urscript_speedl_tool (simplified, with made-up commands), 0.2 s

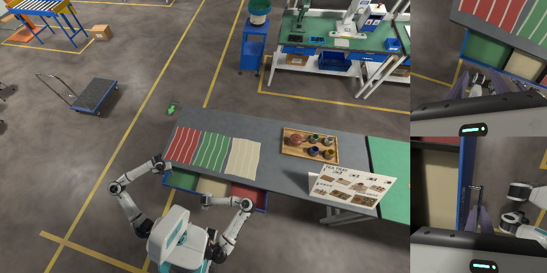R -97 1572 312, 4 99 14, -27 15 -95, 10. L -394 1318 468, 0 100 0, 97 0 23, 60. Base. Camera 2284, -7 85 52, 100 8 0

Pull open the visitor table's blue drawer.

right: speedl(in_tool([-0.004, 0.022, -0.003, 0.00, 0.00, 0.00]), a=5)
right: rq_move(255)
left: speedl(in_tool([0.000, 0.000, 0.000, 0.00, 0.00, 0.00]), a=5)
left: rq_move(135)
set_base([0.000, 0.000, 0.00])
